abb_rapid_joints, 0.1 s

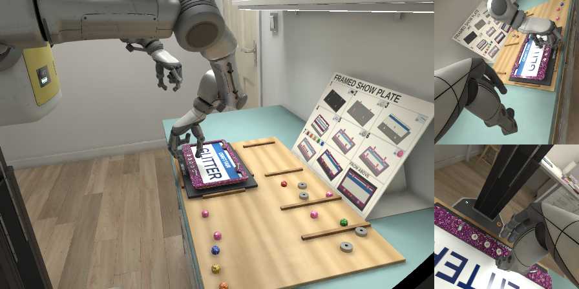R joints 93 8 -123 68 -30 65 46, 449 94 66, 3 -1 -100, -100 1 -3, 36, tips 14 24 134, 26 77 135, 6 77 135, -11 44 71. L joints -19 96 2 138 83 -37 -1, 431 387 211, 0 0 -100, -71 71 0, 18, tips 16 -27 122, 17 -75 124, 7 -47 80, -11 -43 72. Torso joints 790. Base. Camera 364 -862 500, 17 91 -39, 98 -21 -7
T_ROB_R: MoveAbsJ [92.7,7.8,-122.6,67.6,-30.2,64.9,46.4], vmax, fine, tool0;
T_ROB_R: g_MoveTo 36.1;
T_ROB_R: Set_thumb [14.3,24.4,134.1];
T_ROB_R: Set_index [25.9,76.8,135.1];
T_ROB_R: Set_middle [6.5,76.6,135.0];
T_ROB_R: Set_ring [-10.8,43.6,70.8];
T_ROB_L: MoveAbsJ [-19.4,96.2,1.8,137.6,82.8,-36.9,-1.2], vmax, fine, tool0;
T_ROB_L: g_MoveTo 18.1;
T_ROB_L: Set_thumb [15.7,-26.5,122.1];
T_ROB_L: Set_index [17.4,-74.7,124.0];
T_ROB_L: Set_middle [6.5,-47.0,80.3];
T_ROB_L: Set_ring [-10.7,-43.1,71.6];
Set_torso [790.1];
Set_base [0.0,0.0,0.0];

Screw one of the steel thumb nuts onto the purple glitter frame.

T_ROB_R: MoveAbsJ [94.7,9.2,-121.6,69.9,-29.9,65.5,47.5], vmax, fine, tool0;
T_ROB_R: g_MoveTo 35.7;
T_ROB_R: Set_thumb [14.2,25.0,134.1];
T_ROB_R: Set_index [25.1,76.6,135.8];
T_ROB_R: Set_middle [6.4,75.9,134.9];
T_ROB_R: Set_ring [-10.8,43.2,71.6];
T_ROB_L: g_MoveTo 18.0;
T_ROB_L: Set_thumb [15.4,-26.7,122.0];
T_ROB_L: Set_index [16.6,-74.4,123.5];
T_ROB_L: Set_middle [6.5,-47.1,81.0];
T_ROB_L: Set_ring [-10.7,-43.1,71.7];
